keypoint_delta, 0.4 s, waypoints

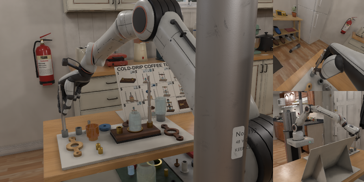R -327 330 1012, -26 95 -17, -64 -4 77, 2, tips 21 48 177, 23 80 179, 8 62 105, -14 57 94, -31 56 84. Camera 466, -1 25 97, 100 4 0

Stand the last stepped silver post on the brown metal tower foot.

R500497499497499504503500497t500508498i501491497m500500497r500500497l501500497
